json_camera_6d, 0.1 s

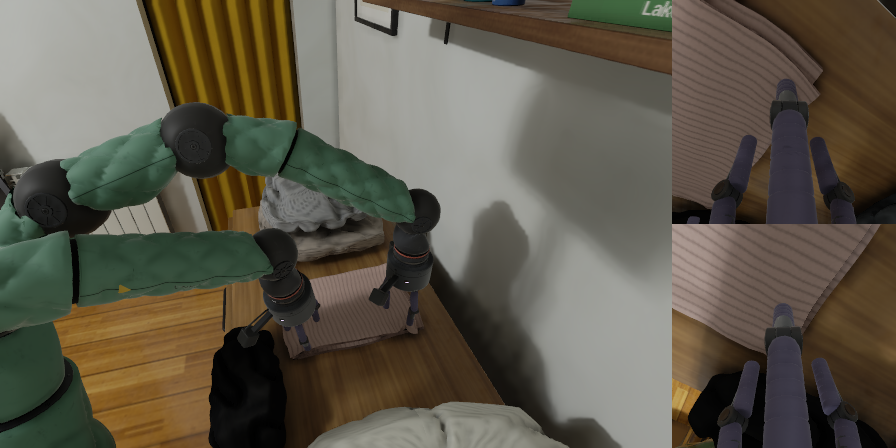R -65 208 691, 12 67 73, 96 10 -25, 56. L 140 173 728, 3 79 61, 96 14 -23, 56. Camera 645, -3 -81 -59
{"right": {"position": [-0.065, 0.208, 0.691], "rotation": [0.247, -0.732, 0.635, 0.962, 0.104, -0.254], "gripper": 0.056}, "left": {"position": [0.140, 0.173, 0.728], "rotation": [0.268, -0.593, 0.759, 0.963, 0.144, -0.228], "gripper": 0.056}}

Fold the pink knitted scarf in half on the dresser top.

{"right": {"position": [-0.062, 0.205, 0.689], "rotation": [0.250, -0.736, 0.629, 0.960, 0.105, -0.258], "gripper": 0.056}, "left": {"position": [0.140, 0.170, 0.727], "rotation": [0.272, -0.596, 0.756, 0.962, 0.150, -0.228], "gripper": 0.056}}
